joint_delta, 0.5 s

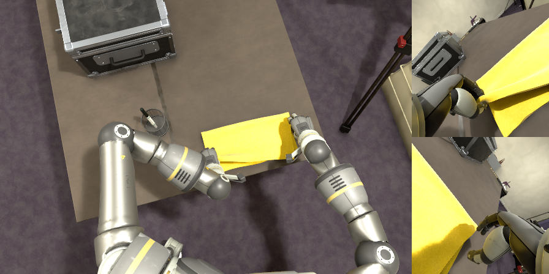R joints 113 22 -98 72 -125 33 -163, 826 -9 61, 17 -7 -98, 67 74 6, 40, tips 12 13 105, 20 66 105, 6 66 105, -8 34 55, -18 33 50. L joints 110 44 -111 124 29 -99 136, 594 187 49, 3 3 -100, -70 -71 -4, 1, tips 14 -36 102, 19 -50 105, 5 -49 104, -8 -36 47, -18 -35 43. Torso joints 82. Camera 451 115 1181, 17 11 -98, 50 -87 -1

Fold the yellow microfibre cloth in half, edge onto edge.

R496505504508487503518525t500487500i500512500m500511500r500500499l500500499 L500500500500500500500499t500488495i499509497m500508496r500501500l501501500
